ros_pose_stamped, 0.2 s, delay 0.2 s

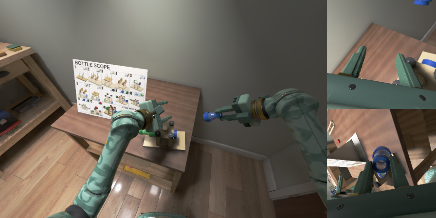R 496 -214 941, 40 58 -71, -32 -64 -70, 30. L 508 10 940, 70 -58 -42, -66 -28 -70, 55. Base. Head 3 48. Camera 160 4 1333, 67 4 -74, 5 -100 0
right_pose: {position: {x: 0.4956, y: -0.2138, z: 0.9410}, orientation: {x: -0.896, y: 0.231, z: -0.130, w: 0.355}}
right_gripper: {position: 0.0302}
left_pose: {position: {x: 0.5082, y: 0.0095, z: 0.9397}, orientation: {x: -0.596, y: 0.596, z: -0.536, w: 0.050}}
left_gripper: {position: 0.0545}
base: {forward: 0.0000, left: 0.0000, turn_left: 0.000}
head: {pan: 0.054, tilt: 0.837}

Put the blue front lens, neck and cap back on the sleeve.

right_pose: {position: {x: 0.5211, y: -0.1515, z: 0.9492}, orientation: {x: -0.880, y: 0.218, z: -0.140, w: 0.398}}
right_gripper: {position: 0.0245}
left_pose: {position: {x: 0.5080, y: 0.0096, z: 0.9397}, orientation: {x: -0.596, y: 0.596, z: -0.536, w: 0.050}}
base: {forward: 0.0001, left: 0.0001, turn_left: 0.000}
